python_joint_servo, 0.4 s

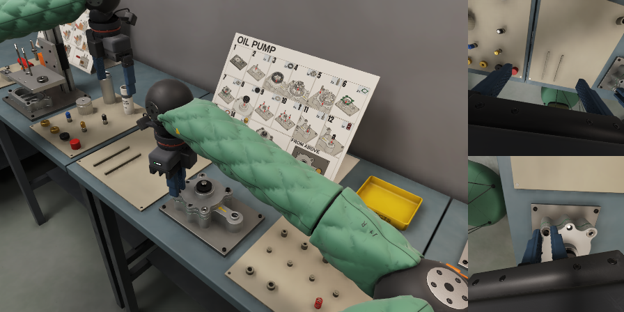R joints 87 23 -79 113 -90 100 -15, 627 76 852, -1 0 -100, 96 26 -1, 16. L joints 98 62 -79 110 100 -106 50, 699 361 982, -1 0 -100, 0 -100 0, 110. Torso joints 455. Base. Camera 251 -380 1388, 62 50 -61, 64 -77 3
right.servo_j([1.510, 0.399, -1.385, 1.977, -1.563, 1.741, -0.264])
right.gripper.move(0.016)
left.servo_j([1.714, 1.075, -1.370, 1.921, 1.745, -1.854, 0.878])
left.gripper.move(0.110)
torso.move(0.455)
base.move(0.000, 0.000, 0.000)

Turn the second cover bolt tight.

right.servo_j([1.509, 0.397, -1.385, 1.975, -1.564, 1.744, -0.557])
